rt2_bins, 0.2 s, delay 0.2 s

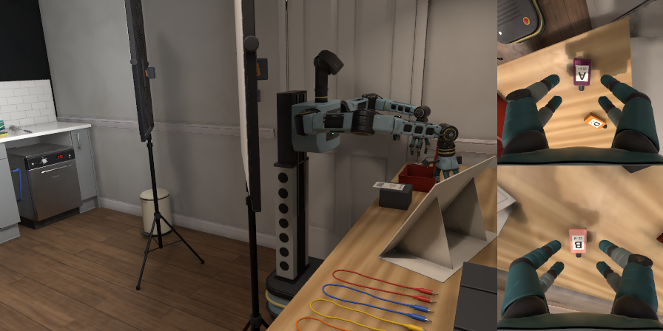R 644 -164 905, 10 6 -99, -48 88 0, 52, tips 19 -34 131, 19 34 131, -19 34 131, -19 -34 131. L 451 447 903, 0 -1 -100, 32 95 -1, 57, tips 19 37 132, 19 -37 131, -19 -37 131, -19 37 131. Base. Camera 742 -1769 1392, -52 82 -25, 85 53 -4

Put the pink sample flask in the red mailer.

0 128 128 128 128 128 128 135 128 128 128 128 128 128 128 128 128 128 128 128 128 128 128 128 128 128 124 128 128 128 128 128 128 128 128 128 128 128 128 128 128 128
